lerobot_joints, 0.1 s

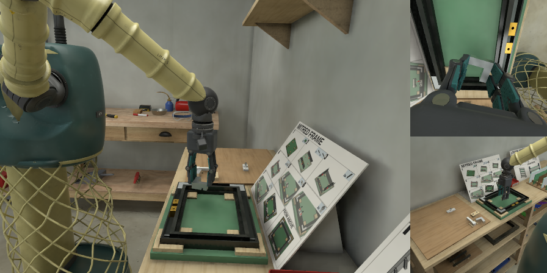R joints 137 40 23 109 -62 -53 -43, 705 -328 969, 0 0 -100, -99 16 0, 47. Torso joints 655. Camera 814 -1078 1294, -13 96 -25, 99 14 3
{"j1.pos": 136.6, "j2.pos": 40.2, "j3.pos": 23.3, "j4.pos": 108.8, "j5.pos": -61.6, "j6.pos": -52.8, "j7.pos": -42.7, "grip.pos": 42, "t1.pos": 655.3}

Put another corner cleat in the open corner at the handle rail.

{"j1.pos": 139.1, "j2.pos": 45.8, "j3.pos": 20.2, "j4.pos": 108.3, "j5.pos": -63.6, "j6.pos": -54.8, "j7.pos": -52.8, "grip.pos": 34, "t1.pos": 655.7}
